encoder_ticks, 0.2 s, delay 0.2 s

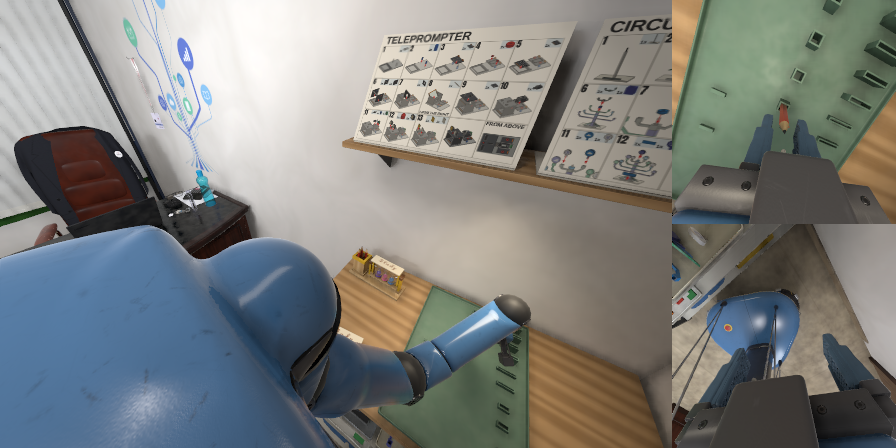R joints 0 -33 141 0 -109 0, 227 -215 848, 0 0 -100, 0 -100 0, 94. L joints -7 33 76 -8 -102 45, 648 174 895, 13 12 -98, 64 -77 -1, 28. Torso joints 667. Base. Head 60 35. Camera 74 76 1610, 41 71 -57, 87 -50 0
2044,1674,3655,2048,813,2052,94,1967,2426,2908,1960,888,2558,28,667,0,0,2048,2732,2446

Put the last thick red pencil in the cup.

2044,1674,3655,2048,813,2051,94,1969,2428,2905,1965,887,2558,0,667,0,0,2048,2732,2447
